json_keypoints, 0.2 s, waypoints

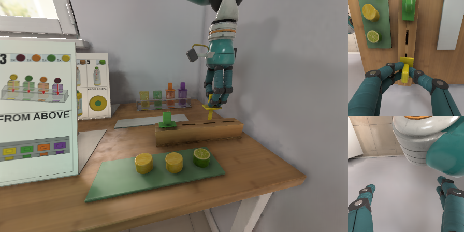R 132 -310 430, 20 -9 -97, 44 90 1, 126, tips 0 -75 146, 12 74 147, -12 74 147. L 447 256 122, 1 0 -100, 49 87 0, 6, tips 0 11 144, 12 -12 145, -12 -12 145. Base. Head 52 24. Camera 158 72 218, 57 72 -41, 78 -62 0
{"right": {"points": [107.4, -298.9, 547.4, 99.7, -375.5, 429.9, 164.2, -244.4, 431.1], "thumb": [0.0, -74.9, 145.6], "index": [11.5, 73.7, 146.7], "middle": [-11.5, 73.7, 146.7]}, "left": {"points": [446.2, 256.7, 241.6, 453.3, 267.8, 121.6, 440.5, 244.9, 121.6], "thumb": [0.0, 11.3, 143.6], "index": [11.5, -11.7, 145.5], "middle": [-11.5, -12.4, 145.4]}, "base": [0.0, 0.0, 0.000], "head": [0.900, 0.418]}

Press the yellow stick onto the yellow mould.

{"right": {"points": [107.3, -298.7, 547.4, 99.6, -375.3, 429.9, 164.1, -244.2, 431.1], "index": [11.5, 73.6, 146.8], "middle": [-11.5, 73.6, 146.8]}, "left": {"points": [438.2, 297.6, 265.6, 443.5, 306.1, 145.6, 433.7, 288.7, 145.6], "thumb": [0.0, -6.6, 134.7], "index": [11.5, 3.8, 138.3], "middle": [-11.5, 3.0, 139.0]}, "base": [0.1, 0.0, 0.000]}
